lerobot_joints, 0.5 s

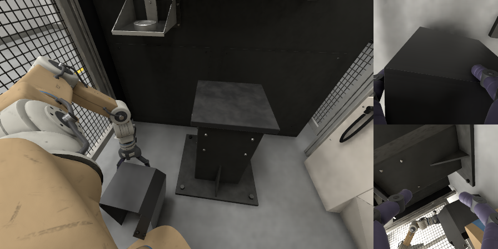R joints 49 38 -79 77 4 29 -119, 435 -80 249, 36 90 -23, -50 -2 -87, 66, tips 0 -42 146, 0 41 146. L joints 46 86 -72 99 -44 2 -117, 217 499 214, -13 -20 -97, 83 -55 0, 112, tips 0 59 145, 0 -70 146. Torso joints 6. Head 53 44. Camera 197 67 864, 43 57 -70, 80 -60 0
{"right_j1.pos": 48.6, "right_j2.pos": 37.9, "right_j3.pos": -78.7, "right_j4.pos": 77.2, "right_j5.pos": 3.9, "right_j6.pos": 29.0, "right_j7.pos": -119.4, "right_grip.pos": 52, "right_thumb_x.pos": 0.0, "right_thumb_y.pos": -41.6, "right_thumb_z.pos": 145.9, "right_index_x.pos": 0.0, "right_index_y.pos": 40.8, "right_index_z.pos": 146.5, "left_j1.pos": 45.6, "left_j2.pos": 86.4, "left_j3.pos": -72.4, "left_j4.pos": 98.6, "left_j5.pos": -44.4, "left_j6.pos": 2.0, "left_j7.pos": -116.7, "left_grip.pos": 89, "left_thumb_x.pos": 0.0, "left_thumb_y.pos": 58.6, "left_thumb_z.pos": 145.4, "left_index_x.pos": 0.0, "left_index_y.pos": -69.7, "left_index_z.pos": 146.0, "t1.pos": 5.6, "pan.pos": 53.0, "tilt.pos": 44.0}

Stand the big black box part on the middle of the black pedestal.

{"right_j1.pos": 48.6, "right_j2.pos": 37.9, "right_j3.pos": -78.7, "right_j4.pos": 77.2, "right_j5.pos": 3.9, "right_j6.pos": 28.9, "right_j7.pos": -119.4, "right_grip.pos": 52, "right_thumb_x.pos": 0.0, "right_thumb_y.pos": -41.8, "right_thumb_z.pos": 145.9, "right_index_x.pos": 0.0, "right_index_y.pos": 41.1, "right_index_z.pos": 146.5, "left_j1.pos": 40.9, "left_j2.pos": 89.7, "left_j3.pos": -75.4, "left_j4.pos": 101.2, "left_j5.pos": -34.8, "left_j6.pos": 3.6, "left_j7.pos": -109.4, "left_grip.pos": 81, "left_thumb_x.pos": 0.0, "left_thumb_y.pos": 51.0, "left_thumb_z.pos": 145.9, "left_index_x.pos": 0.0, "left_index_y.pos": -68.7, "left_index_z.pos": 146.6, "t1.pos": 5.6, "pan.pos": 53.1, "tilt.pos": 44.1}
